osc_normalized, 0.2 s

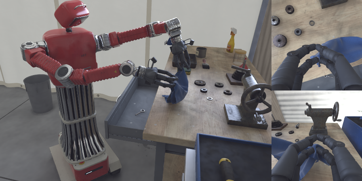R 733 305 317, 63 75 -22, 77 -64 0, 0, tips 18 -4 148, 18 6 149, -18 4 146, -18 -12 147. L 628 474 325, 36 19 -91, 46 -89 0, 0, tips 18 2 147, 18 -8 148, -18 -1 145, -18 15 146. Camera 1447 -352 744, -76 47 -45, 52 85 1

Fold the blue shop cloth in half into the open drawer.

[0.001, 0.002, 0.001, 0.000, 0.000, 0.000, 1.00, 0.000, 0.000, 0.000, 0.000, 0.000, 0.000, 0.000, 0.000, 0.000, 0.000, 0.000, 0.000, 0.000, 0.000, 0.000, 0.000, 0.000, 0.000, 1.00, 0.000, 0.000, 0.000, 0.000, 0.000, 0.000, 0.000, 0.000, 0.000, 0.000, 0.000, 0.000]
